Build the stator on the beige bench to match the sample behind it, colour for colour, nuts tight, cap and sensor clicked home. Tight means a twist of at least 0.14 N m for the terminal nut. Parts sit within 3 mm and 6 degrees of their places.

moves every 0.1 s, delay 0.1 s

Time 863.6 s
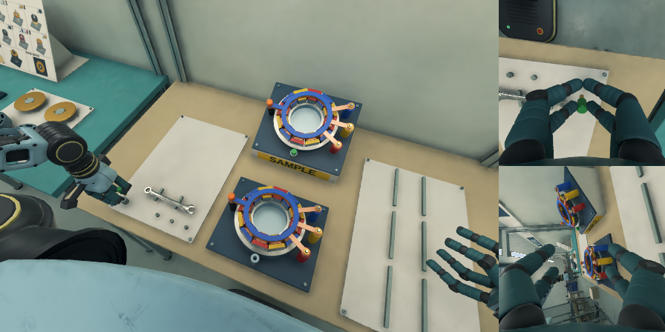C556 R599615280445525580515597480069t519457631i519543631m481542631r481458631e623538191 L415640322500600500404500527000t519509629i519494628m481487630r481514630e383540270

L547494505
L554495504
L560496502
L563496498
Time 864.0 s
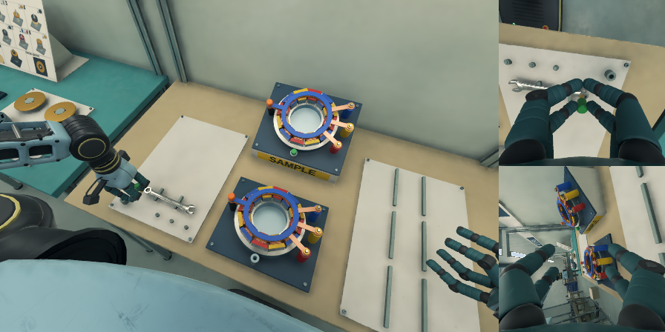C556 R599615280445525580515597480069t519457631i519543631m481542631r481458631e623538191 L430639323500600500404500527000t519509629i519494628m481487630r481514630e384544279

L565496494
L564496490
L559496485501500499500
L555496480e520519535
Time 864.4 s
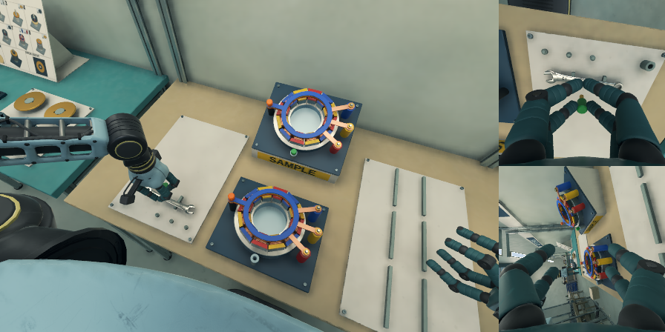C556 R599615280445525580515597479069t519457631i519543631m481542631r481458631e623538191 L450638322500600500404500527000t519509629i519494628m481487630r481514630e389552291

L553497476e523518535
L553498473e528519537
L552499471
L552499469
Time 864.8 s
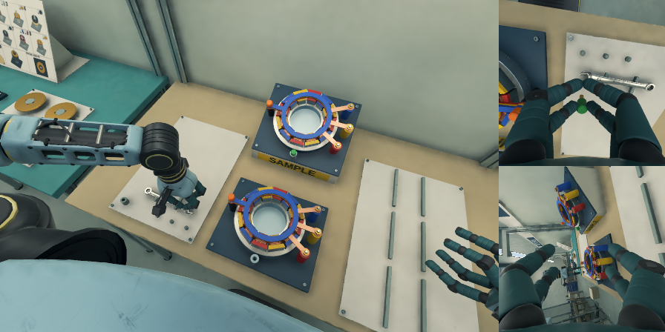C556 R599616280445525580515597480069t519457631i519543631m481542631r481458631e623539191 L467638315500600501404500526000t519509629i519494628m481487630r481514630e397559303

L550498467
L548499466
L546500464e547525530
L543501461
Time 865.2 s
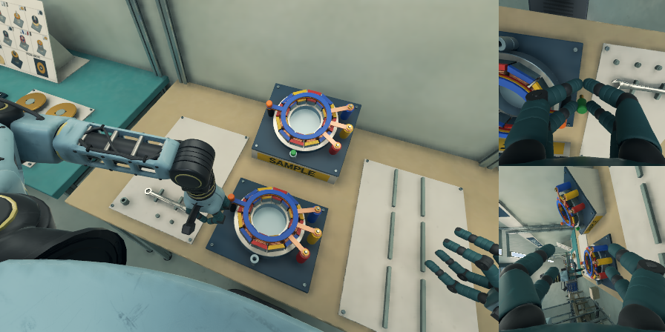C556 R599616280445525580515597479069t519457631i519543631m481542631r481458631e623539191 L482638305500600501404500527000t519509629i519494628m481487630r481514630e410568313

L540501458
L537501456
L532501458
L526501461
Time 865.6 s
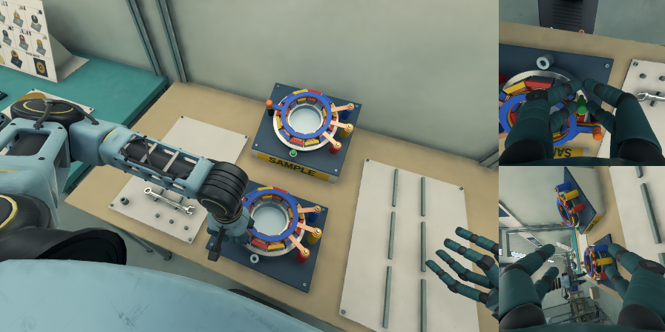C556 R599615280445525580515597479069t519457631i519543631m481542631r481458631e622538191 L495638292500600501404500527000t519509629i519494628m481487630r481514630e426575319

L521502468
L517503474
L513505480
L510506484
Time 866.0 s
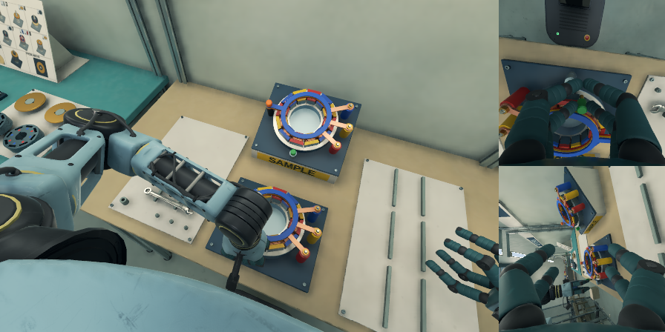C556 R599615280445525580515597480069t519457631i519543631m481542631r481458631e622538191 L502639283500600501404500527000t519509629i519494628m481487630r481514630e436581320

L506506488
L503505492
hold
hold
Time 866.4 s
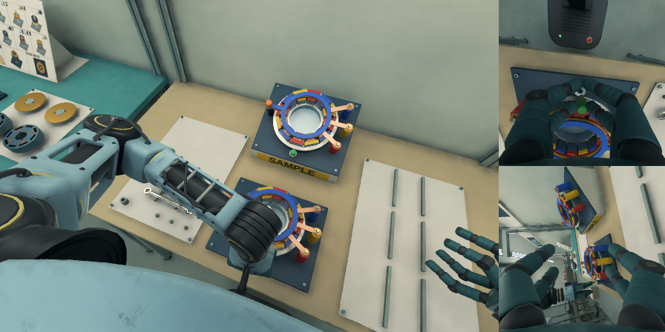C556 R599615280445525580515597480069t519457631i519543631m481542631r481458631e622538191 L504640279500600501404500527000t519509629i519494628m481487630r481514630e439583319

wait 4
L498500499
L497500499
hold
hold
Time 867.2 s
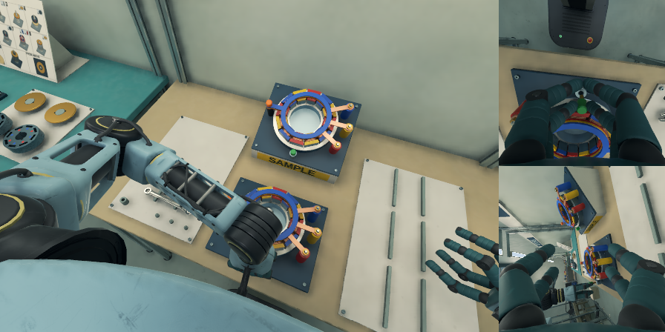C556 R599615280445525580515597480069t519457631i519543631m481542631r481458631e622538191 L504641279501600501404500527000t519509629i519494628m481487630r481514630e439583319

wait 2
L499500500
L500501499
L500503499
L500504499
L500504499
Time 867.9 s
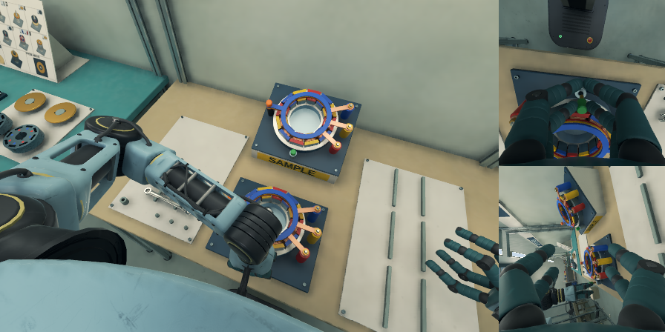C556 R599615280445525580515597480069t519457631i519543631m481542631r481458631e622538191 L504641279500600501404500527000t519509629i519494628m481487630r481514630e439583319

hold
L499502499
hold
hold
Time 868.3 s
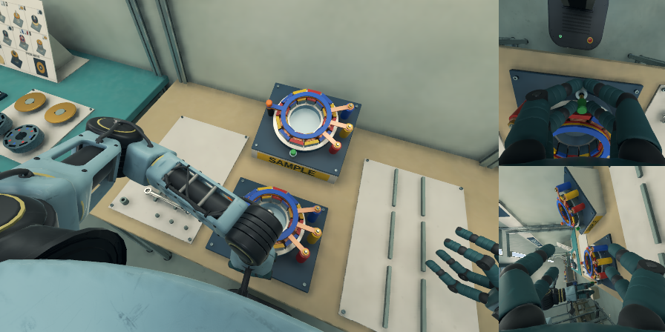C556 R599615280445525580515597480069t519457631i519543631m481542631r481458631e622538191 L505642279500600501404500527000t519509629i519494628m481487630r481514630e439584319

hold
hold
L499501500
L499502499
L499503499
